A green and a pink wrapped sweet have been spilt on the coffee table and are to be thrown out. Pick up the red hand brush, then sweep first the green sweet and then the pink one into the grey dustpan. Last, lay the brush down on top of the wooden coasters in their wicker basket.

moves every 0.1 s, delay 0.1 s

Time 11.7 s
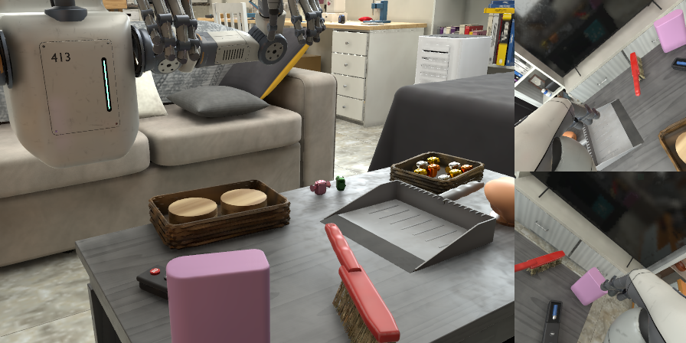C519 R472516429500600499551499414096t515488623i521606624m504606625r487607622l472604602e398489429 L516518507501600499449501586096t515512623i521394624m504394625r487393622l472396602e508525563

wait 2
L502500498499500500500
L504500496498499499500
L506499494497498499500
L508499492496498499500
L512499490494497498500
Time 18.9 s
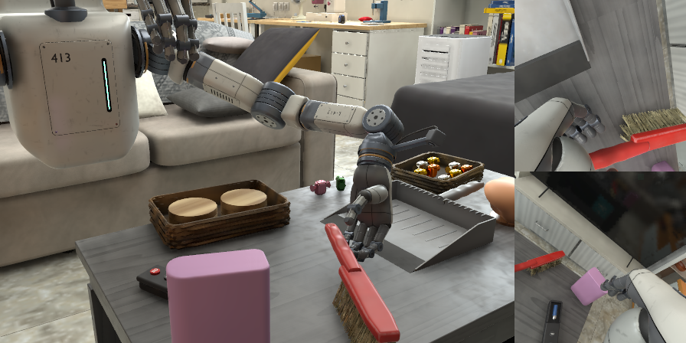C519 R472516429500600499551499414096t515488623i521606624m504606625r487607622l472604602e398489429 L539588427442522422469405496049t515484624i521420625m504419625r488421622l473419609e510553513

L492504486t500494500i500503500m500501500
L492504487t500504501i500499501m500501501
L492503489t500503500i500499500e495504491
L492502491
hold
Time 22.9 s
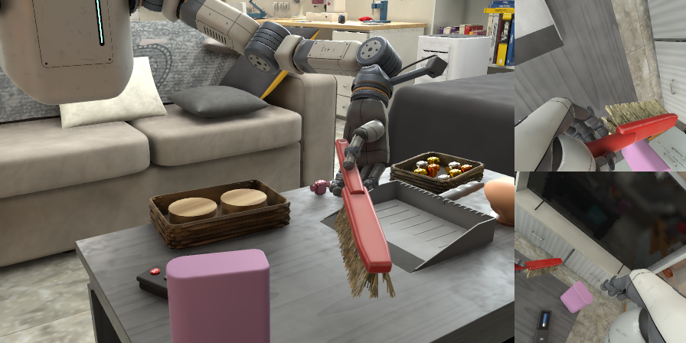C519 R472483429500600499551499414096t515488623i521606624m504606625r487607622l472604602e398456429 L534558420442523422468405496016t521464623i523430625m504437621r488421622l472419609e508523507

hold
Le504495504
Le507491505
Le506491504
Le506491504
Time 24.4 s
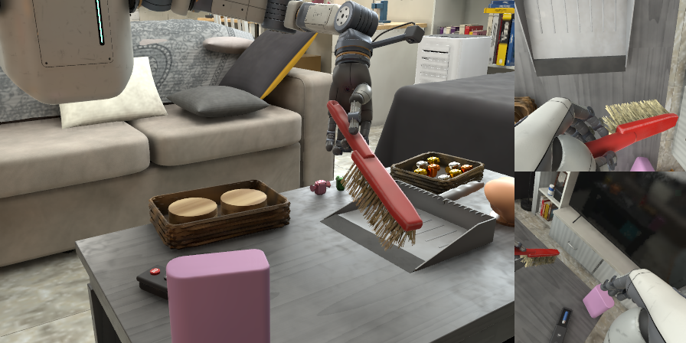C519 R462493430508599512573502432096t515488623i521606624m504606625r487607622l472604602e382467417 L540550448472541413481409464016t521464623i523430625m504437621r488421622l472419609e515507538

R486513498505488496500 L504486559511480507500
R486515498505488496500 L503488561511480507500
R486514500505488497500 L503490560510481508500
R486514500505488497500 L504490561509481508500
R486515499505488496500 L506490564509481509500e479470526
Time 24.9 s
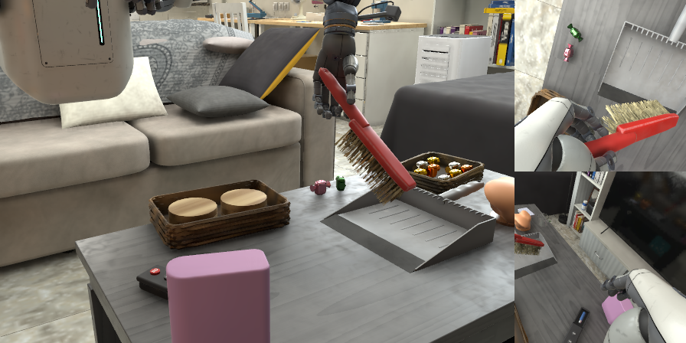C519 R455500430511597523587502451096t515488623i521606624m504606625r487607622l472604602e369478413 L543545481498557418511418443016t521464623i523430625m504437621r488421622l472419609e509489560

R486516498505488496500 L506490563508481510500e479476522
R486516498505488496500 L505492562507479511500e480481519
R486515498505488496500 L503494560507479512500e482489517
R486514498505488497500 L503495560506480513500e484498516
R486514498505488497500 L503494558505481512500e486501514
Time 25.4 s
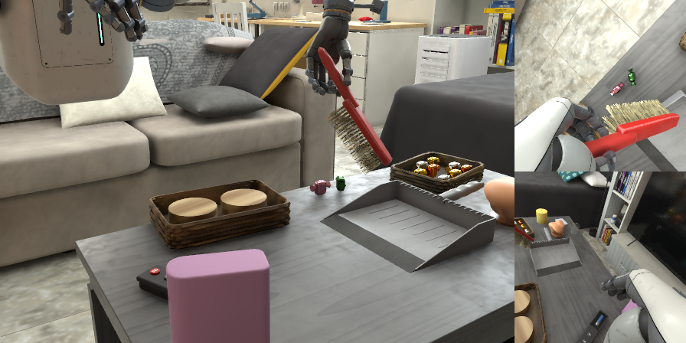C519 R447509429512593535596498472096t515488623i521606624m504606625r487607622l472604602e357490413 L546541515514569429548433444016t521464623i524430625m504437622r488421622l472419609e498477572

R485514500505488496500 L502494552504483510500e487502512
R485515500505489496500 L500495543503486508500e491501508
R488513500505490497500 L500497530502490506500
R491510499504492498500e498519503 L501498519501494504500
R495506499502495499500e503515501 L500499509
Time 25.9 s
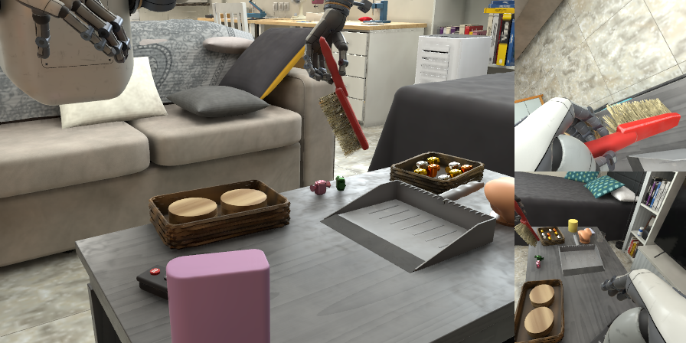C519 R440516430510589545599493492096t515488623i521606624m504606625r487607622l472604602e350498415 L547540538520576438572446457016t521464623i524430625m504437622r488421622l472419609e493477577

Re502505500
L500499500501500499500
L501499500
hold
L500504500500501500500
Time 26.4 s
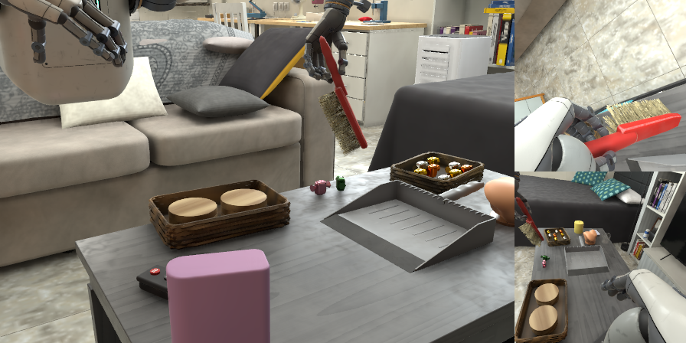C519 R439517429509588546600493494096t515488623i521606624m504606625r487607622l472604602e350502416 L548540539520576439573446457016t521464623i524430625m504437622r488421622l472419609e492477578

L501515500500505501500
L503526500500508501500
L502532500500507501500
L500530499499505500500
L499523497500503500500
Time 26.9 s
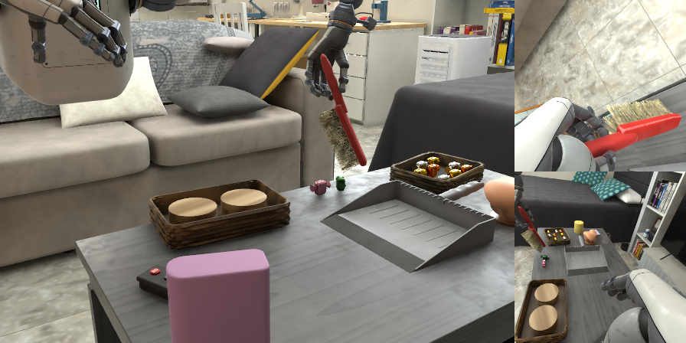C519 R439517429509588546600493494096t515488623i521606624m504606625r487607622l472604602e350502416 L548551539512576437569447450016t521464623i524430625m504437622r488421622l472419609e496480575

L499513493
L497505488
L496501485500500500500
L496499483
L496499482
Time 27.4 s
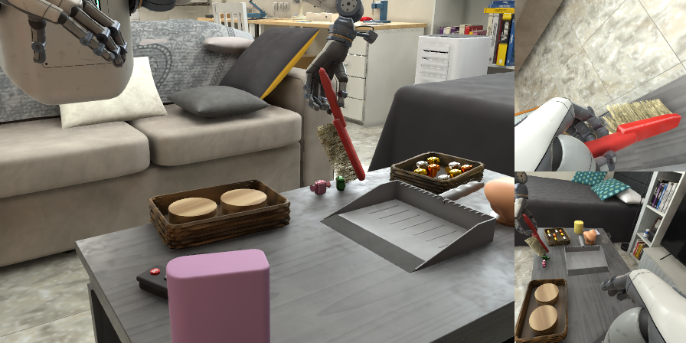C519 R439517429509588546600493494096t515488623i521606624m504606625r487607622l472604602e350502416 L547557533511576437568448449016t521464623i524430625m504437622r488421622l472419609e499482573

L496499482500501501500
L496499482500503501500
L497499484500507501500
L499499487500512500500
L500500487500516500500
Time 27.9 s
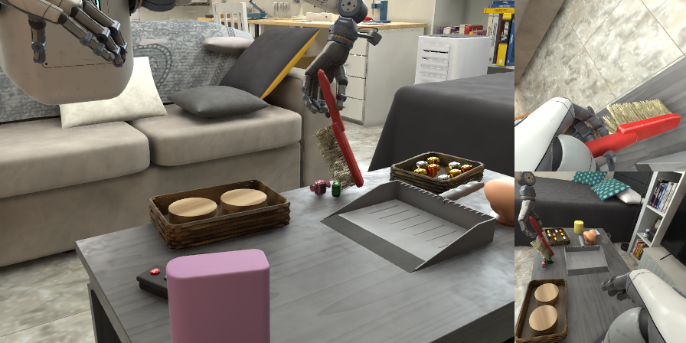C519 R439517429509588546600493494096t515488623i521606624m504606625r487607622l472604602e350502416 L544557524505577436565449444016t521464623i524430625m504437622r488421622l472419609e501483571

L499500486500517501500
L497499485500513501500
L495498484501508501500
L491497482
L489497481
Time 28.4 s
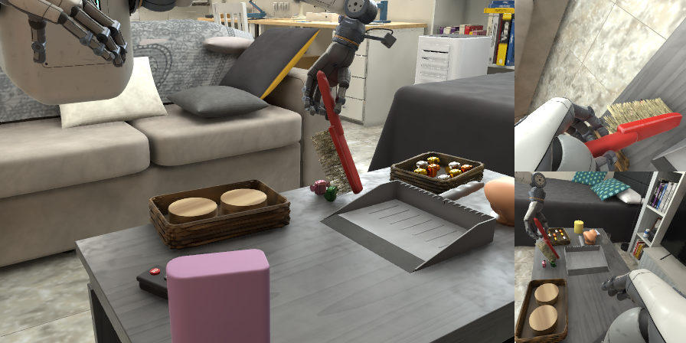C519 R439517429509588546600493494096t515488623i521606624m504606625r487607622l472604602e350502416 L542556516489577438551451430016t521464623i524430625m504437622r488421622l472419609e506487565

L490498482500500501500
L492499485
L495499492
hold
hold
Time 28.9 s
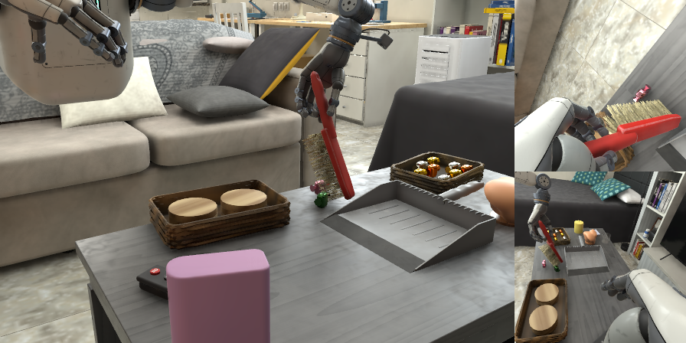C519 R439517429509588546600493494096t515488623i521606624m504606625r487607622l472604602e350502416 L538556509488577438552451429016t521464623i524430625m504437622r488421622l472419609e507488564

L498501504500499500500
L496503507500498500500
L495503507500497500500
L495501502
L494500494500499501500
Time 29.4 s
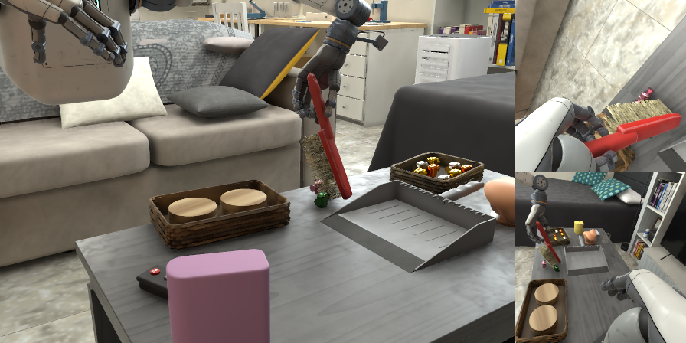C519 R439517429509588546600493494096t515488623i521606624m504606625r487607622l472604602e350502416 L536557511490577437554451431016t521464623i524430625m504437622r488421622l472419609e506487565

L493499487
L493498481501500501500
L492498479
L491499481500499501500
L491499485500496501500
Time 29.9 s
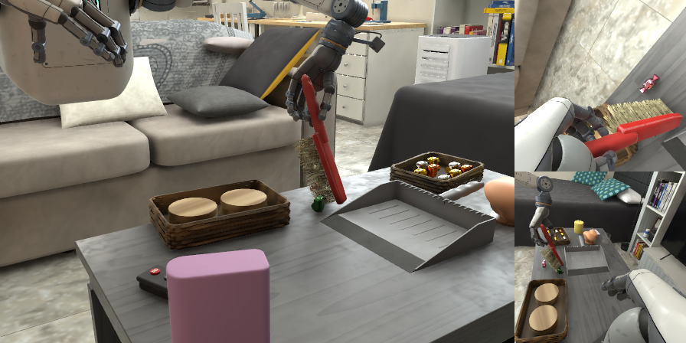C519 R439517429509588546600493494096t515488623i521606624m504606625r487607622l472604602e350502416 L532557502489578438555453431016t521464623i524430625m504437622r488421622l472419609e507489563

L490499487500490501500
L489499488500484500500
L486500486500479500500
L485500483500477500500
L489500484500480501500
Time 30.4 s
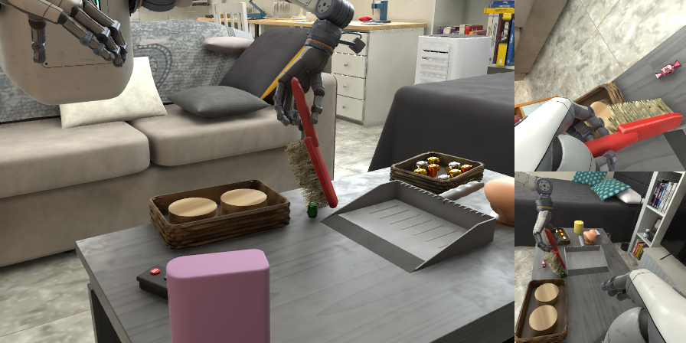C519 R439517429509588546600493494096t515488623i521606624m504606625r487607622l472604602e350502416 L526557495505578438572454448016t521464623i524430625m504437622r488421622l472419609e507488564

L493499485499485501500
L496499484499491500500
L498499482500496500500
L499500481
L499500481500498500500
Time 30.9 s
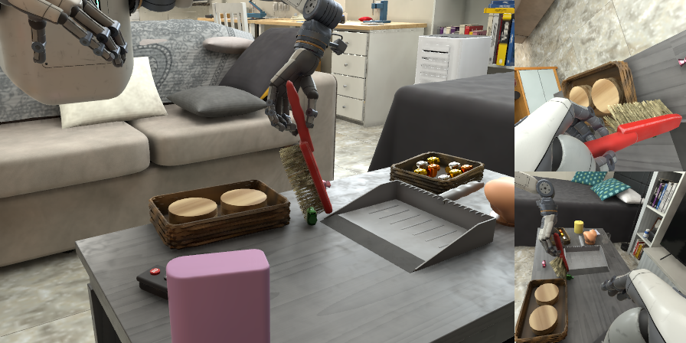C519 R439517429509588546600493494096t515488623i521606624m504606625r487607622l472604602e350502416 L524557485517578440581455464016t521464623i524430625m504437622r488421622l472419609e508489562

L497500482500492500500
L496499482499486500500
L496499480499481500500
L496500477500478500500
L497500477500477501500
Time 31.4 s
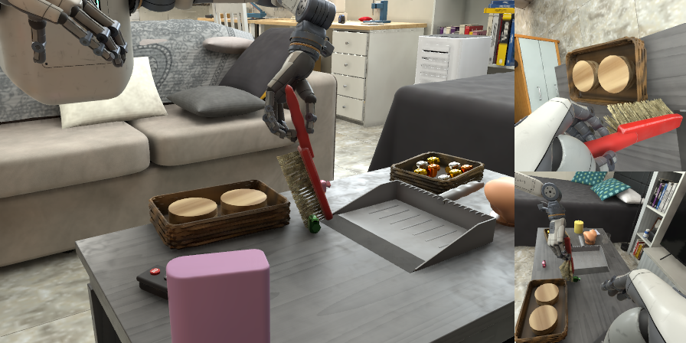C519 R439517429509588546600493494096t515488623i521606624m504606625r487607622l472604602e350502416 L523557475530578445588455484016t521464623i524430625m504437622r488421622l472419609e511493557

L499500477500479500500
L501500480500484500500
L503500483499490500500
L505500485499495500500e505503487
L506500487
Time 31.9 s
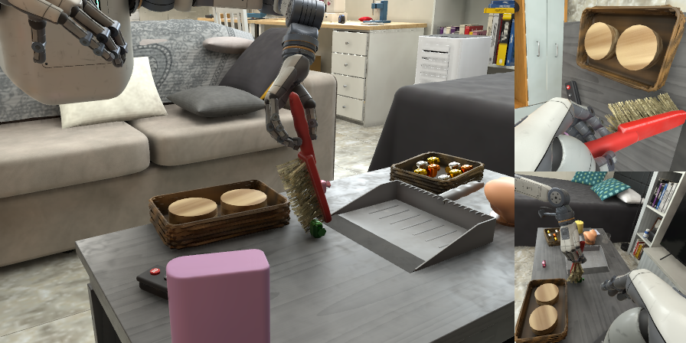C519 R439517429509588546600493494096t515488623i521606624m504606625r487607622l472604602e350502416 L524558465545578456589455511016t521464623i524430625m504436622r488421622l472419609e514498550

L505500492
hold
L500500500
hold
L499499501500499500500
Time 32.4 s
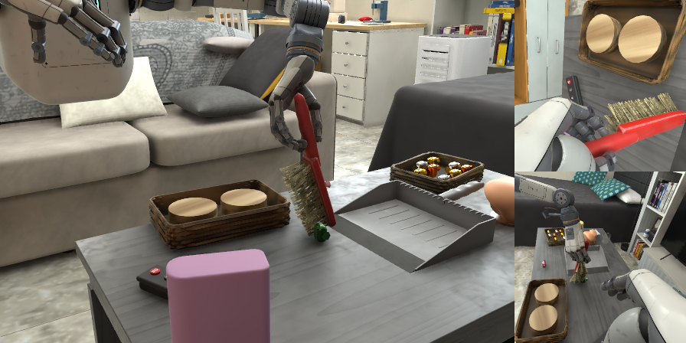C519 R439517429509588546600493494096t515488623i521606624m504606625r487607622l472604602e350502416 L526558462545578456589455511016t520464623i524430625m504436622r488421622l472419609e515499547

L495496504499493499500
L491493508498486498500
L488492508498481498500
L488494505498479499500
L491496499499476499500
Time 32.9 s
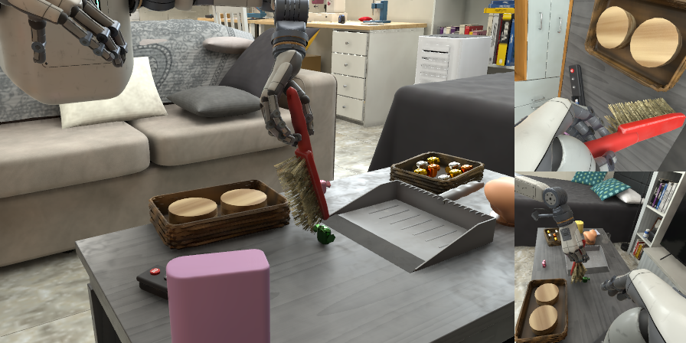C519 R439517429509588546600493494096t515488623i521606624m504606625r487607622l472604602e350502416 L522555465555576466583454531016t521464623i524430625m504436622r488421622l472419609e514496551

L494497493500474500500
L495498488500471500500
L497498486500470500500
L501498485500470500500
L504499484500469500500
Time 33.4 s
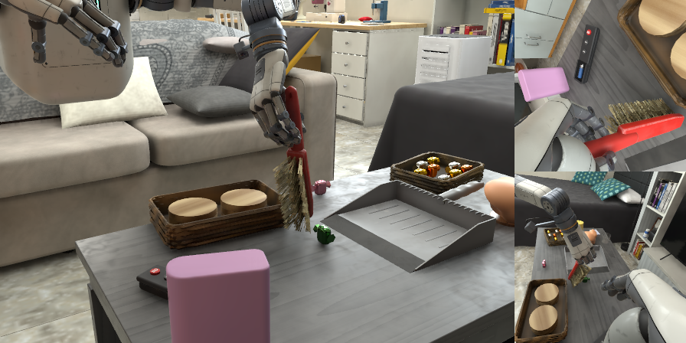C519 R439517429509588546600493494096t515488623i521606624m504606625r487607622l472604602e350502416 L520554462565576497557454568016t521464623i524430625m504436622r488421622l472419609e516500543

L506500484499469500500
L507501485499471500500e501508467
L508501487500475500500e499510471
L509500490500480499500e494523476
L509501493500481499500e489535479
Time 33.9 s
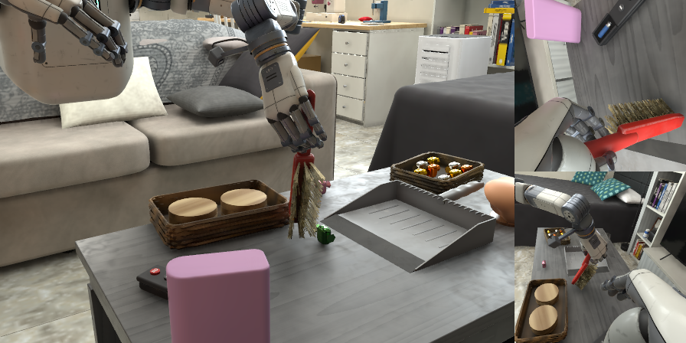C519 R439517429509588546600493494096t515488623i521606624m504606625r487607622l472604602e350502416 L523555455558576530515454587016t521464623i524430625m504436622r488421622l472419609e517507526

L509502495500484500500e488531483
L510501498500488500500e491520488
L514500503500493500500e496509498
L518500507500497500500e501500506
L521499509
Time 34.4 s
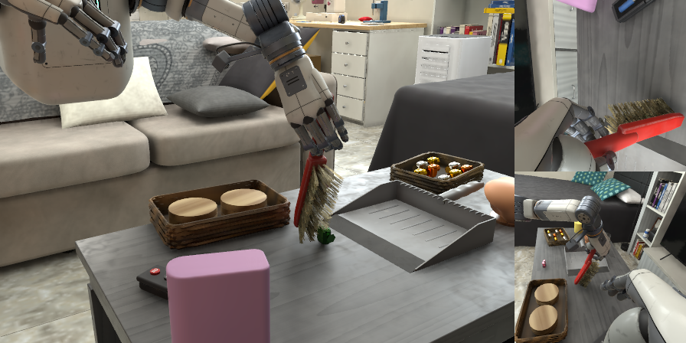C519 R439517429509588546600493494096t515488623i521606624m504606625r487607622l472604602e350502416 L529555455550576542494454589016t521464623i524430625m504436622r488421622l472419609e512520519

L524498510
L525498510
L525498510
L525497510
L524497511
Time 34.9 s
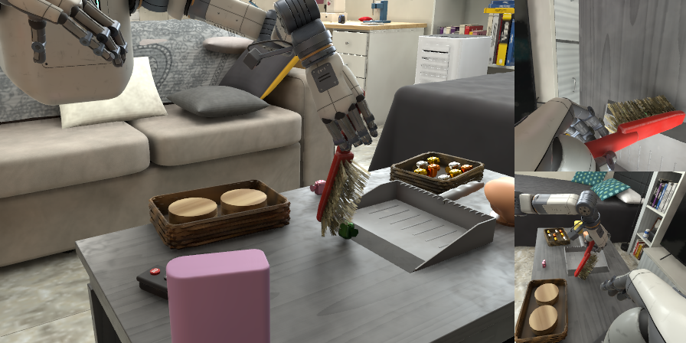C519 R439517429509588546600493494096t515488623i521606624m504606625r487607622l472604602e350502416 L542555461550576542494454589016t521464623i524430625m504436622r488421622l472419609e514517525

L524496511
L524497512
L525497512
L525498512501500499500
L524498512
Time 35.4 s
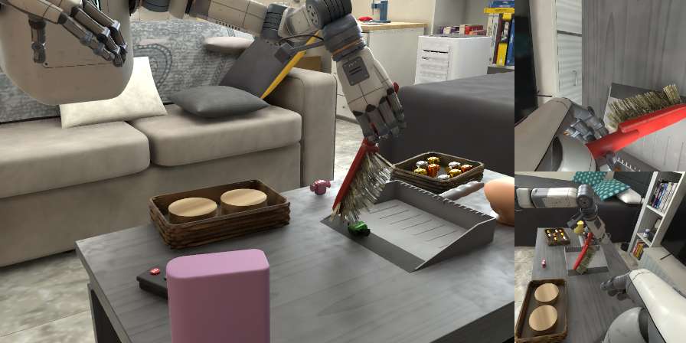C519 R439517429509588546600493494096t515488623i521606624m504606625r487607622l472604602e350502416 L556553467549576542494454589016t520464623i524430625m504436623r488421622l472419609e515514529

L524499512
L525500511
L525502510
L524501510
L521498509
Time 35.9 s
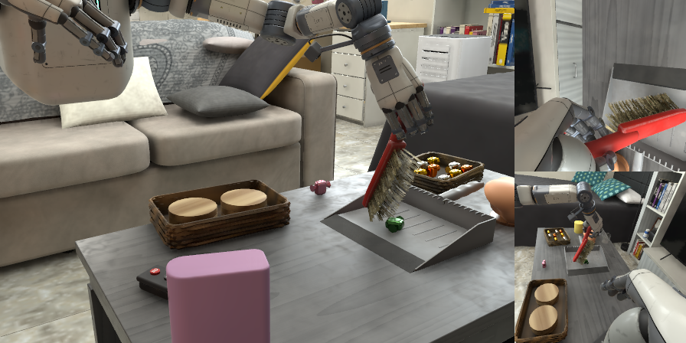C519 R439517429509588546600493494096t515488623i521606624m504606625r487607622l472604602e350502416 L569554473550576543494454588016t521464623i524430625m504436622r488421622l472419609e515512530

L511493505
L501485501
L497473498
L496465497500501500500
L495466499500503500500
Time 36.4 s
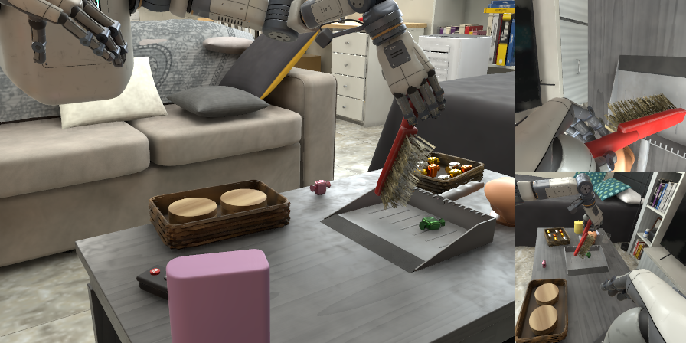C519 R439517429509588546600493494096t515488623i521606624m504606625r487607622l472604602e350502416 L573545474550575542494454589016t521464623i524430625m504436622r488421622l472419609e516510529

L494475503501506500500
L493485507501512500500
L492493511501519501500
L491499515502525501500
L490501517502528501500
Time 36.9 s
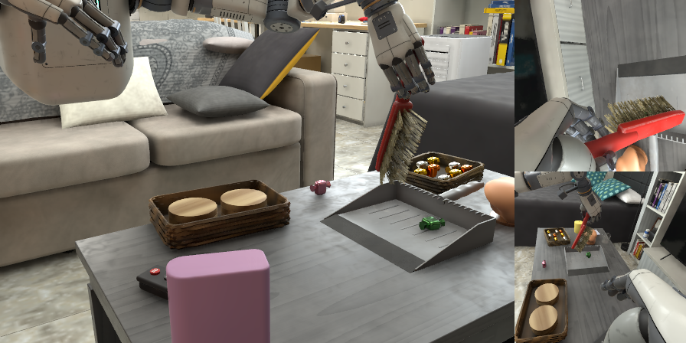C519 R439517429509588546600493494096t515488623i521606624m504606625r487607622l472604602e350502416 L569536477559575531515453587016t521464623i524430625m504436622r488421622l472419609e516505535

L489502518501529501500
L488503518501529501500
L487503519502530500500
L487502520502530500500
L488502521502530500500
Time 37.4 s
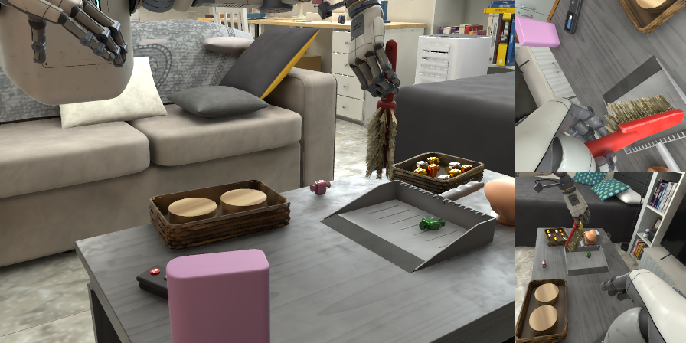C519 R439517429509588546600493494096t515488623i521606624m504606625r487607622l472604602e350502416 L564538485567575497558450565016t521464623i524430625m504436622r488421622l472419609e513496553

L488502522502530500500
L488501522502529500500
L487501522502530500500
L487502522502531500500e492491510
L487502523501531499500
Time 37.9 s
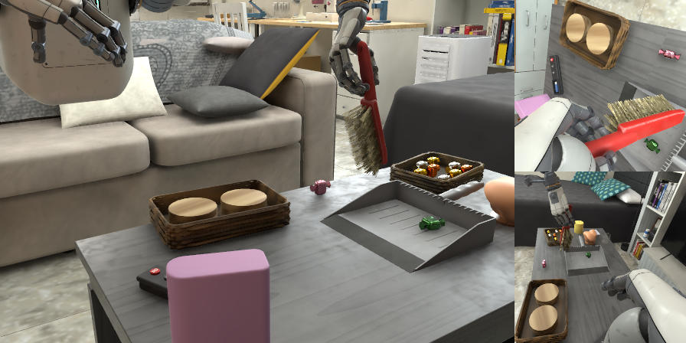C519 R439517429509588546600493494096t515488623i521606624m504606625r487607622l472604602e350502416 L557539496556575465583449522016t521464623i524430625m504436622r488421622l472419609e507482563

L488502523501530499500
L488502524502530499500
L488502525502530499500
L489502527501530498500
L490502527501531498500
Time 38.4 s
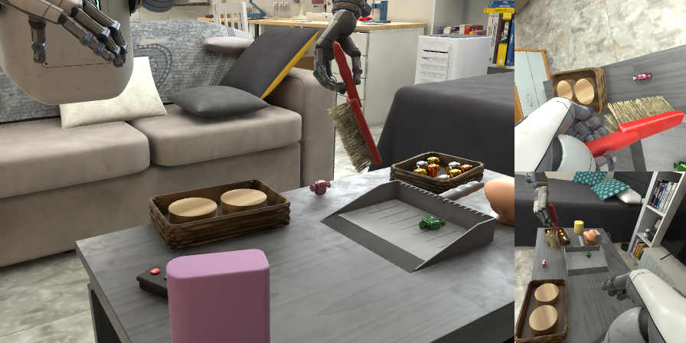C519 R439517429509588546600493494096t515488623i521606624m504606625r487607622l472604602e350502416 L549540507530575441581447474016t521464623i524430625m504436622r488421622l472419609e503479567

L492502527501531498500
L493502528501530499500
L494501529500530499500
L494501528500530498500
L495502528500530498500e497502504
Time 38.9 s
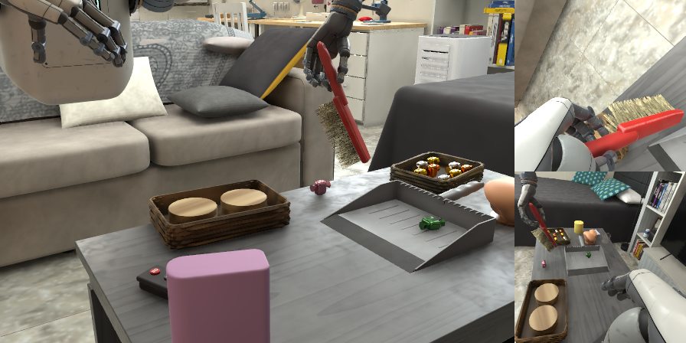C519 R439517429509588546600493494096t515488623i521606624m504606625r487607622l472604602e350502416 L543541522496575434553445435015t521464623i524430625m504436622r488421622l472419609e501477569

L496502527500529498500e498504504
L497502523500526498500
L497501517500519499500
L498501511500513499500
L499500506500507499500
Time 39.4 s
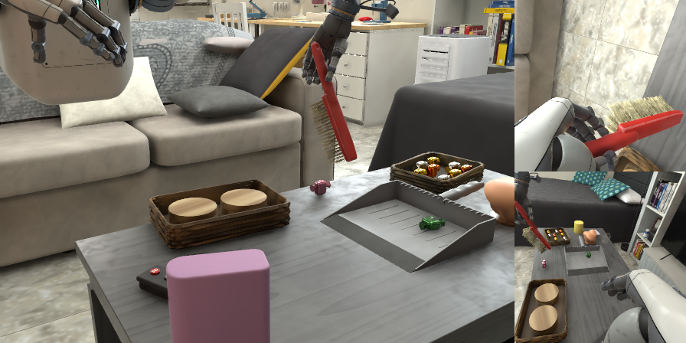C519 R439517429509588546600493494096t515488623i521606624m504606625r487607622l472604602e350502416 L540542534468575442518444419015t521464623i524430625m504436622r488421622l472419609e499477571

hold
hold
L501502499
L502512498500501500500
L502523498500503501500
